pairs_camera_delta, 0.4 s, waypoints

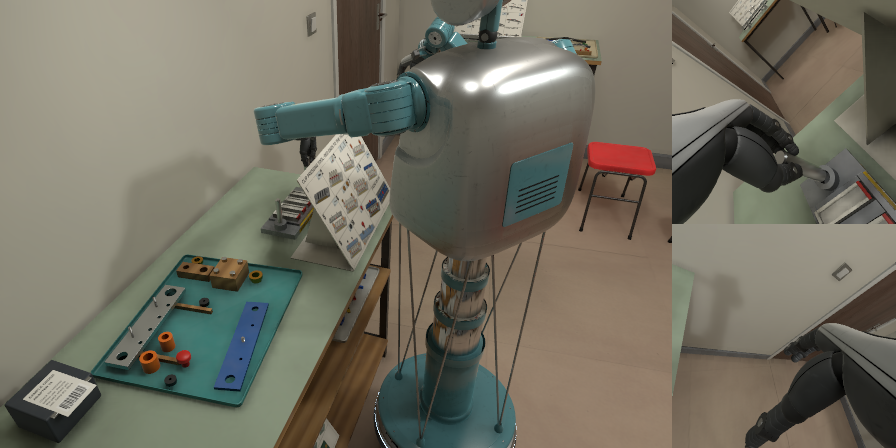R 237 -435 1624, 3 82 57, -50 -48 72, 96, tips 15 -12 123, 21 106 124, 4 106 125. L -92 -206 1641, 0 82 57, -35 54 -77, 11, tips 16 -32 124, 24 -55 125, 6 -60 126. Base. Camera 898, -3 -82 -57

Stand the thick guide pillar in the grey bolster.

R: position x=+1 y=+0 z=+0 rotation rx=+0.0 ry=+0.1 rz=-0.1 | L: position x=-1 y=+15 z=+10 rotation rx=+0.3 ry=-0.1 rz=-0.3 grip=-10 thumb thumb_x=+1 thumb_y=-23 thumb_z=-8 index index_x=-3 index_y=+8 index_z=-3 middle middle_x=-1 middle_y=+13 middle_z=-6 | base forward=+0 left=-1 turn_left=+0.0
